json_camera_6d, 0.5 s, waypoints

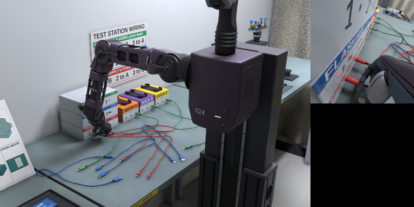R -253 141 1744, -35 78 52, 69 -16 71, 0, tips 13 30 91, 16 42 92, 5 38 53, -9 36 47, -19 35 42. Base. Camera 1642, 1 -93 -37
{"arm": {"position": [-0.253, 0.141, 1.744], "rotation": [-0.637, -0.605, 0.477, 0.686, -0.164, 0.708], "gripper": 0.000, "thumb": [0.013, 0.030, 0.091], "index": [0.016, 0.042, 0.092], "middle": [0.005, 0.038, 0.053], "ring": [-0.009, 0.036, 0.047], "little": [-0.019, 0.035, 0.042]}, "base": [0.000, 0.000, 0.000]}

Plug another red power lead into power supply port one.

{"arm": {"position": [-0.256, 0.141, 1.745], "rotation": [-0.638, -0.610, 0.469, 0.681, -0.164, 0.713], "gripper": 0.000, "thumb": [0.016, 0.043, 0.084], "index": [0.019, 0.029, 0.082], "middle": [0.005, 0.038, 0.053], "ring": [-0.009, 0.036, 0.047], "little": [-0.018, 0.035, 0.043]}, "base": [0.000, 0.000, 0.000]}
